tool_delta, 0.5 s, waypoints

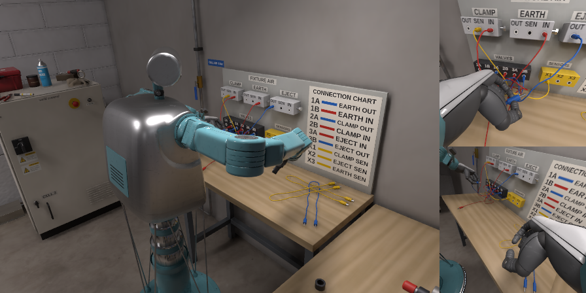R 175 560 1004, -39 90 18, 43 0 90, 8, tips 17 30 106, 18 63 108, 7 44 74. L -14 593 1489, 64 72 -25, -35 -1 -94, 1, tips 18 -35 106, 18 -56 108, 7 -45 63. Base. Camera 790, -2 41 91, 100 6 0

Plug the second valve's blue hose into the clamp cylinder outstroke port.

R500500500t500500500i500500500m500500500 L508404375546526460499t501493497i502509495m500500500 B500500500
